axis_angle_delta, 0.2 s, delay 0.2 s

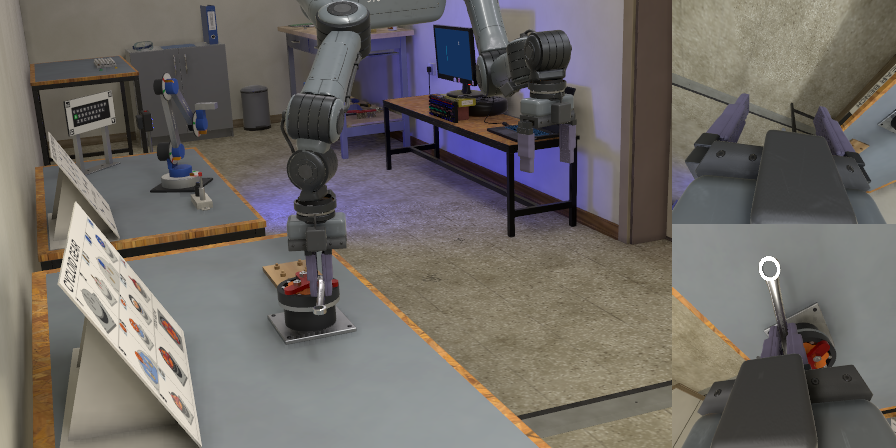R 524 -515 951, 0 0 -100, -56 -83 0, 13. L 539 -5 1080, 0 0 -100, 0 -100 0, 94. Base. Camera 1768 -1245 1488, -82 50 -28, 54 84 -7

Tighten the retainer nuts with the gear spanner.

right position: -0.4 -0.5 -0.2; rotation: 0.05 -0.01 -1.00 5.0; gripper: 0.0
left position: 0.0 0.0 0.0
base: 0.0 0.0 0.0
